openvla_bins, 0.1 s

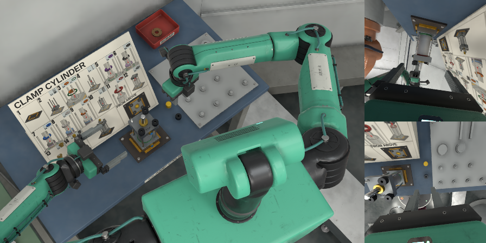R -9 -77 1447, -4 42 90, 71 -62 32, 31. L -217 61 1397, 71 -50 49, -67 -68 29, 110. Base. Camera 1436, 4 -42 -91

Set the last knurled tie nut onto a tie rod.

128 133 142 128 130 133 72 128 128 128 128 128 128 254 128 128 128
